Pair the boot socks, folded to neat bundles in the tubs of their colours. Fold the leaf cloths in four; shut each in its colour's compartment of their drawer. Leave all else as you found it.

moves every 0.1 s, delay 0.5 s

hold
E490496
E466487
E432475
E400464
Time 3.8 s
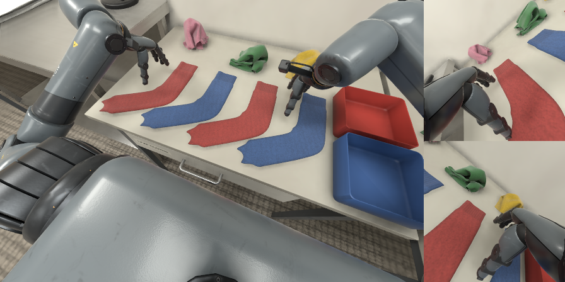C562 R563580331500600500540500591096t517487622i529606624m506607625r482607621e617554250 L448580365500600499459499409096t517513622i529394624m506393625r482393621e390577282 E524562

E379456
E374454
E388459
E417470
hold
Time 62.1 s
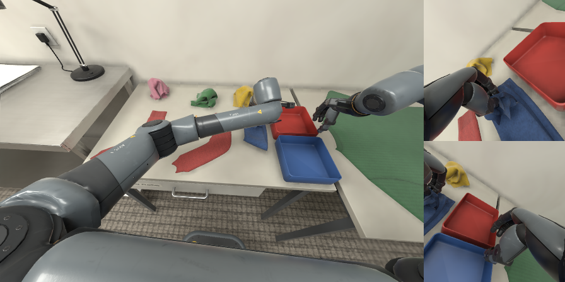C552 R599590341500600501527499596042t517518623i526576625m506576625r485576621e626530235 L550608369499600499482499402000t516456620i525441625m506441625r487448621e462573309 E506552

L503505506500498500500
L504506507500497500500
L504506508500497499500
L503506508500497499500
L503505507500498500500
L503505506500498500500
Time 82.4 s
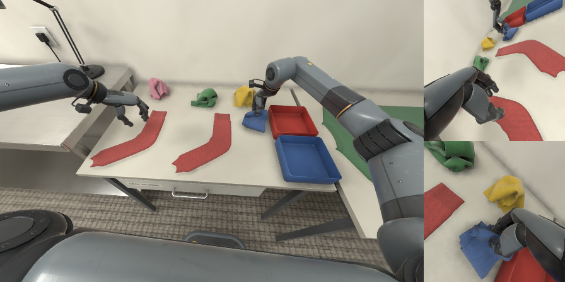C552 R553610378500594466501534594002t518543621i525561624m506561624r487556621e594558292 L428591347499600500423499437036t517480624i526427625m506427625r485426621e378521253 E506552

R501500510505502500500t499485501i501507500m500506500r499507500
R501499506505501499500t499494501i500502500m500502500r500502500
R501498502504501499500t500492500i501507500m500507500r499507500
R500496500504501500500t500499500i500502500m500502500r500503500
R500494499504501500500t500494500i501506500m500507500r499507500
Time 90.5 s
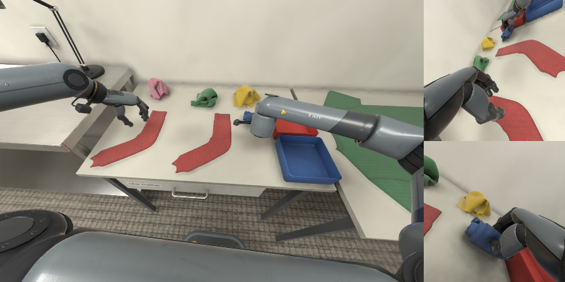C552 R553612372516591539532458585007t518541620i525564625m506564625r486558622e608553281 L428591347499600500423499437036t517480624i526427625m506427625r485426621e378521253 E506552

R502482496500498500500
R501484496
R501488497
R501491497
hold
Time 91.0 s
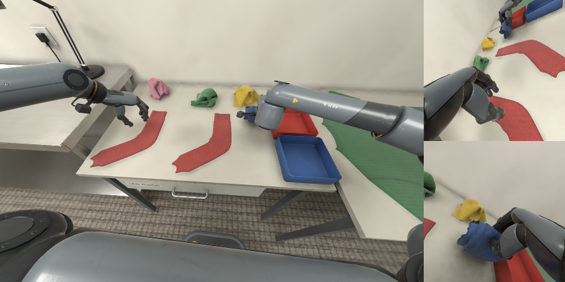C552 R553601370514591540530458586007t518540620i525564625m506564625r486558621e610547279 L428591347499600500423499437036t517480624i526427625m506427625r485426621e378521253 E506552

hold
hold
hold
R500500500500499500500
hold
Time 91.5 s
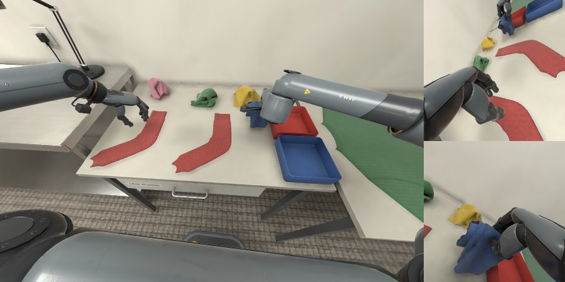C552 R554594368514591540528458586007t518540620i525564625m506564625r486558621e613543276 L428591347499600500423499437036t517480624i526427625m506427625r485426621e378521253 E506552

hold
hold
hold
hold
hold
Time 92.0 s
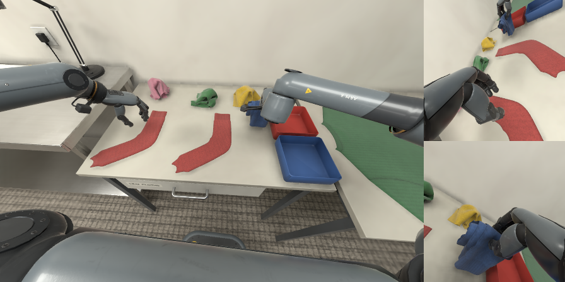C552 R554593368513591540528458586007t518540620i525564625m506564625r486558621e613543276 L428591347499600500423499437036t517480624i526427625m506427625r485426621e378521253 E506552

hold
R504492498
R508485495499499501500
R512479491498498501500
R515479488497497501500
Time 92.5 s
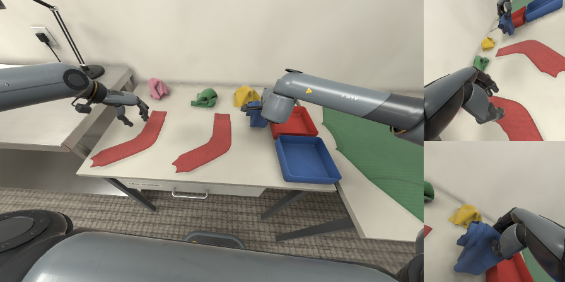C552 R554593368513591540527458586007t518540620i525564625m506564625r486558621e613543276 L428591347499600500423499437036t517480624i526427625m506427625r485426621e378521253 E506552

R517484486497497501500
R519492484497498501500
R522497483497498501500
R523498482498497501500m500487495
R524499480498498500500
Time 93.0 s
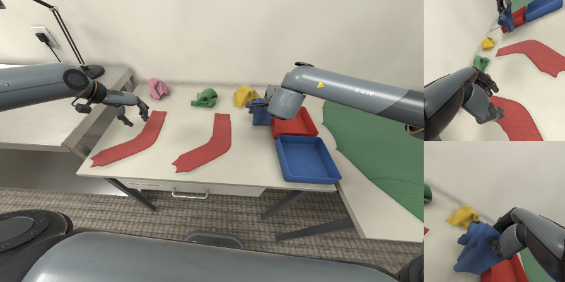C552 R557588366512591539527459587007t518540620i525564625m506564625r486558621e615539272 L428591347499600500423499437036t517480624i526427625m506427625r485426621e378521253 E506552

R525499479498498500500
R524500479497498501500t503527487
R523500479497498501500
R523500480498498500500i498477491
R523500480498498500500m500486494r500498500
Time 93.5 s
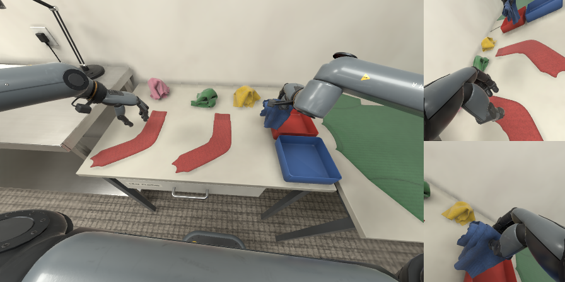C552 R567584358508593535523464590007t518540621i525564625m506564625r486558621e622533257 L428591347499600500423499437036t517480624i526427625m506427625r485426621e378521253 E506552

R523504478499498501500
R523509476500497501500t503528486
R519513479500497500500r500498499
R514517483
R508520491499499500500i498476490
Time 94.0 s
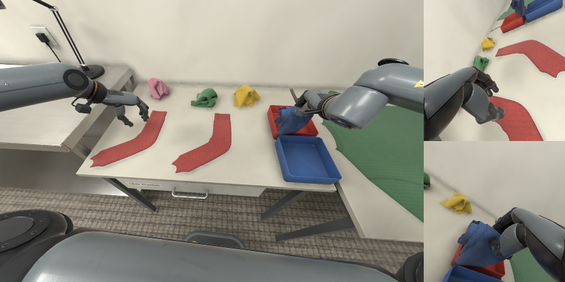C552 R580583346507595532520468592007t518540621i525564625m506563625r486557621e625526238 L428591347499600500423499437036t517480624i526427625m506427625r485426621e378521253 E506552

R503521497
R500518499
R499514499
R500508499
hold
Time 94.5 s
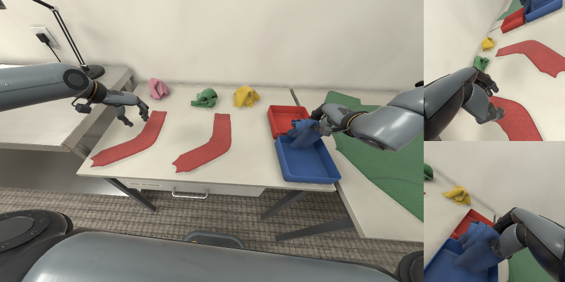C552 R591589335505595531516468593007t519540621i525564625m506563625r487556621e622520223 L428591347499600500423499437036t517480624i526427625m506427625r485426621e378521253 E506552

hold
hold
hold
hold
hold
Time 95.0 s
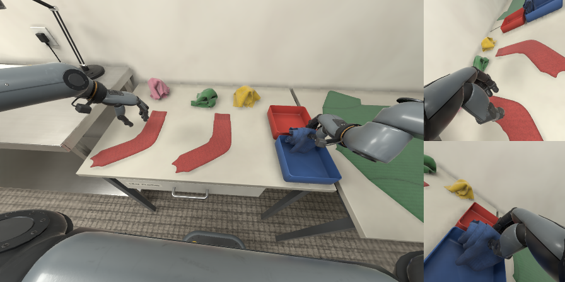C552 R592597334505595531516469594007t519540621i525564625m506563625r487556621e623521225 L428591347499600500423499437036t517480624i526427625m506427625r485426621e378521253 E506552

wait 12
Re498496501
hold
R499501500500500500500
Re498495502
hold
R500501499e497493502
Re496492502
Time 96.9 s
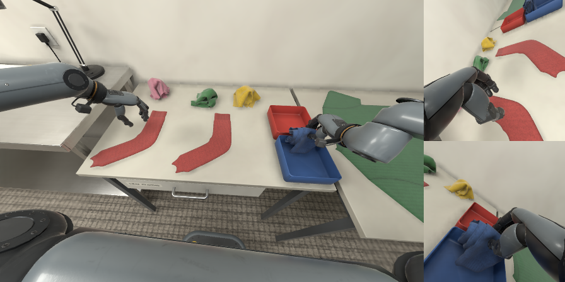C552 R592597334505595531516469594007t519540621i525564625m506563625r487556621e623521225 L428591347499600500423499437036t517480624i526427625m506427625r485426621e378521253 E506552

hold
Re495491503
R500499500e493486505
Re491483507
Re489481509
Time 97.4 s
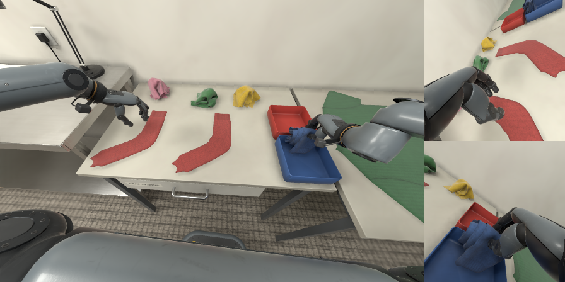C552 R592597334505595531516469594006t519540621i525564625m506563625r487556621e622519226 L428591347499600500423499437036t517480624i526427625m506427625r485426621e378521253 E506552

R500503502e495491507
R501506503501500500500e505510503
R502510504503500499500e515528496
R503512503504501499500e523552486
R502515500503501499500e522558482
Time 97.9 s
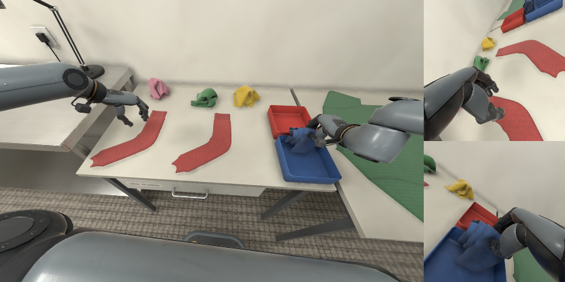C552 R592597334505595531516469594006t519540621i525564625m506563625r487557621e619513229 L428591347499600500423499437036t517480624i526427625m506427625r485426621e378521253 E506552

R500517497503500499500
R498514493504500499500
R498510490503500499500
R498506488502500500500e498492494
R498504486502500500500e499500488
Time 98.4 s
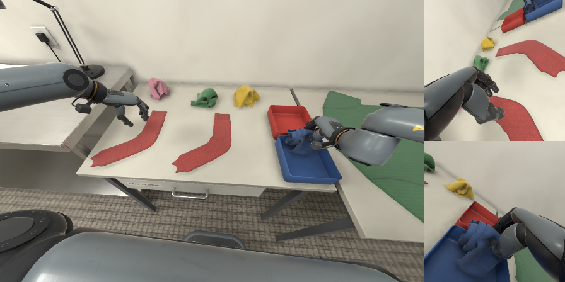C552 R592601335506594534516466593006t519540621i525564625m506563625r487557621e623522228 L428591347499600500423499437036t517480624i526427625m506427625r485426621e378521253 E506552

R497503484e502514478
R498502483501500500500e502524471
R498502483501500500500e500524471
R499503483e497525472
R499502484e496522474
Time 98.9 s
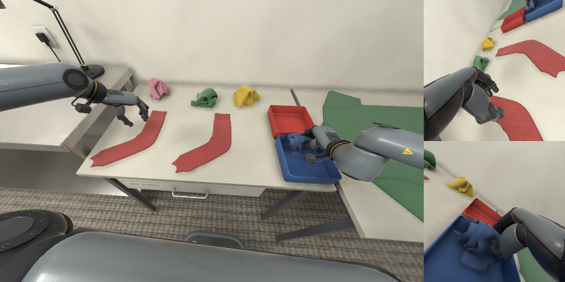C552 R592607332507592539516461591006t519540621i525564625m506563625r487557621e626531223 L428591347499600500423499437036t517480624i526427625m506427625r485426621e378521253 E506552

R498502486e496517478
R499502489e496511483
R499502492e497510486
R499501495e498507490
hold
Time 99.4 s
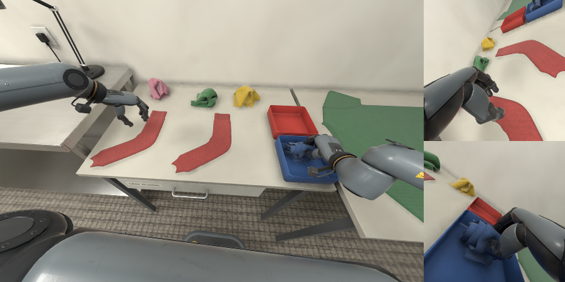C552 R591608323508591540516459590006t519540621i525564625m506563625r487557621e625542210 L428591347499600500423499437036t517480624i526427625m506427625r485426621e378521253 E506552

R500500499
hold
hold
hold
R500497500
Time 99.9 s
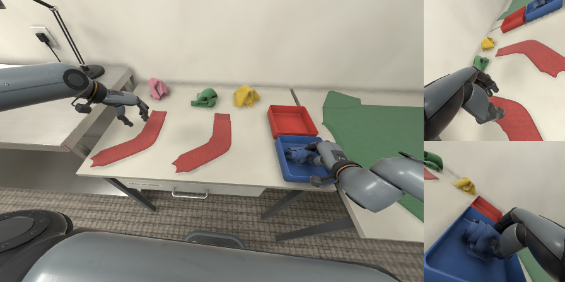C552 R590609317508591540516459590006t519540621i525564625m506563625r487557621e623549201 L428591347499600500423499437036t517480624i526427625m506427625r485426621e378521253 E506552

R500494500501499500500e498504494
R499493498e496508491
R499492496e496506490
R500493495e495504492
R500495495e495505492
R499497494499500500500e496504492
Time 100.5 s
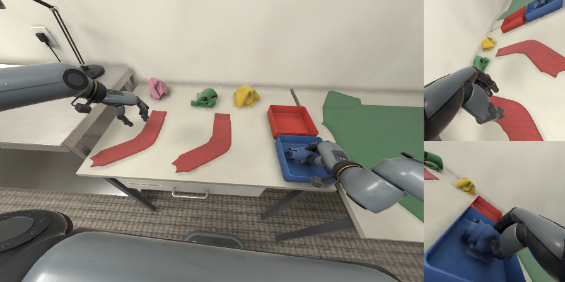C552 R590609317508591540516459590006t519540621i525564625m506563625r487557621e623549200 L428591347499600500423499437036t517480624i526427625m506427625r485426621e378521253 E506552

R500498493498500500500e496504490
R499499492498499500500e495504490
R499499492e494505490
R499499494499500500500e495507492
R499500495e496505494
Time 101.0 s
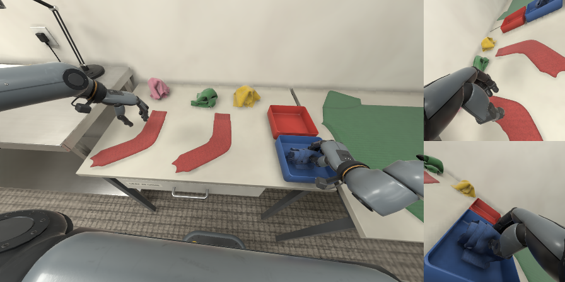C552 R590605315507591541516459590006t519540621i525564625m506563625r487557621e621551196 L428591347499600500423499437036t517480624i526427625m506427625r485426621e378521253 E506552

R500500497e497503496
hold
hold
hold
hold
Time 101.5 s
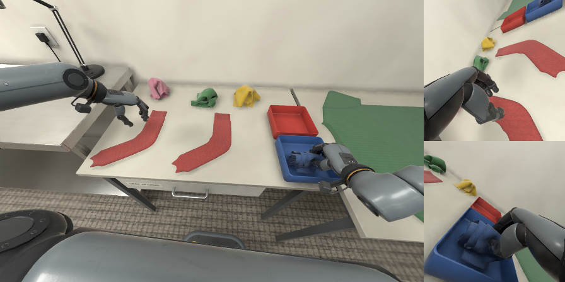C552 R589605311507592538515461591006t519540621i525564625m506563625r487557621e618555191 L428591347499600500423499437036t517480624i526427625m506427625r485426621e378521253 E506552

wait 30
R500495501502500500500e498504496
R500491502504500500500e494511495
R499488503505500499500e492519493
R499487505507500499500e490524492
R500490507509500499500e486530492
R501493509511499498500e483534492
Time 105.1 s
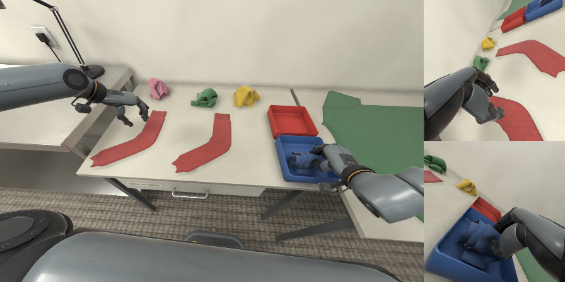C552 R590605311507592538515461591006t519540621i525564625m506563625r487557621e618555189 L428591347499600500423499437036t517480624i526427625m506427625r485426621e378521253 E506552

R501496511512499498500e481535494
R502497512513499498500e482531497
R502498513513499498500e481530498
R502500512513499498500e477533499
R501501512513499498500e474533500
